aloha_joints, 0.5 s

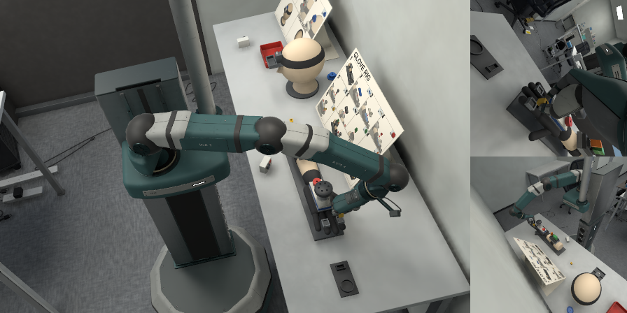R joints -70 81 40 102 153, 245 504 132, -30 -4 -95, 1 -100 3, 1, tips 15 36 124, 16 59 125, 7 45 62. Torso joints 758. Base. Camera 959 205 1383, -63 1 -78, 18 98 -13
[-1.216, 1.409, 0.693, 1.777, 2.675, 0.01, 0.015, 0.036, 0.124, 0.016, 0.059, 0.125, 0.007, 0.045, 0.062, 0.758, 0.000, 0.000, 0.000]

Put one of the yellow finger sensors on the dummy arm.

[-1.215, 1.440, 0.664, 1.767, 2.675, 0.00, 0.017, 0.049, 0.120, 0.018, 0.046, 0.121, 0.007, 0.044, 0.063, 0.758, 0.000, 0.000, 0.000]
